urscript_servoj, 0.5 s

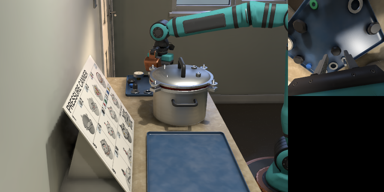R joints 25 2 102 0 76 -85, 616 -263 917, 0 0 -100, -86 51 0, 50. Camera 820 1115 1439, -9 -91 -40, -100 9 0
servoj([0.4426, 0.0385, 1.7771, 0.0005, 1.3214, -1.4761])
rq_move(140)

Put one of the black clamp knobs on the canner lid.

servoj([0.4458, 0.0457, 1.8272, 0.0006, 1.2640, -1.4794])
